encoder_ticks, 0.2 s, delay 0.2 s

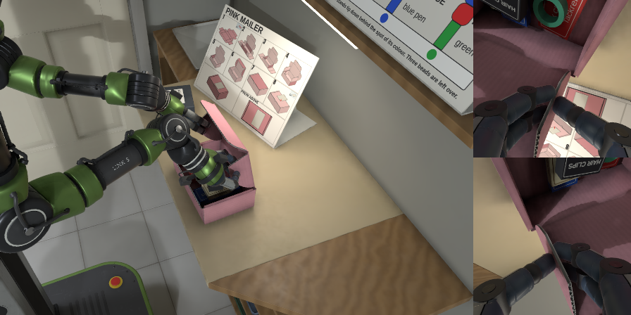R joints -25 -12 99 -40 -70 -34, 507 -104 147, 68 25 -69, 0 94 33, 0, tips 0 -4 143, 12 8 146, -12 12 146. L joints -29 -11 98 -41 -76 -27, 499 94 145, 70 -19 -69, -7 94 -33, 0, tips 0 8 143, 12 -5 145, -12 -8 146. Torso joints 773. Base. Camera 186 -802 961, 30 64 -70, 91 -41 1
1762,1916,3170,1598,1247,1656,0,0,-4,143,12,8,146,-12,12,146,1713,1924,3159,1580,1185,1735,0,0,8,143,12,-5,145,-12,-8,146,773,0,0,2048

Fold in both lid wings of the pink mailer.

1622,1876,2870,1068,1405,2426,0,0,10,137,12,-7,139,-12,-3,140,1541,1895,2854,1138,1298,2438,0,0,-5,137,12,8,139,-12,6,138,773,0,0,2048
